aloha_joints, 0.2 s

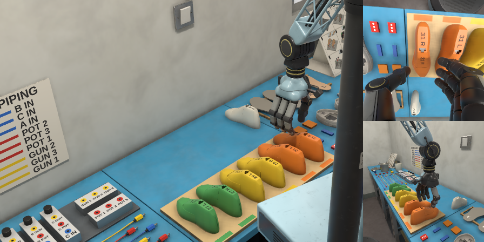R joints 40 41 25 111 -27 34 -103, 631 -210 120, -1 3 -100, -24 97 3, 63, tips 0 -44 176, 30 42 178, 0 42 178, -30 42 178. Torso joints 530. Camera -557 700 1067, 78 -33 -53, -44 -89 -9
[0.704, 0.722, 0.433, 1.940, -0.464, 0.601, -1.791, 0.42, 0.000, -0.044, 0.176, 0.030, 0.042, 0.178, 0.000, 0.042, 0.178, -0.030, 0.042, 0.178, 0.530]

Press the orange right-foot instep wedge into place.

[0.686, 0.762, 0.405, 1.934, -0.488, 0.561, -1.776, 0.42, 0.000, -0.045, 0.176, 0.030, 0.042, 0.178, 0.000, 0.043, 0.178, -0.030, 0.042, 0.178, 0.530]
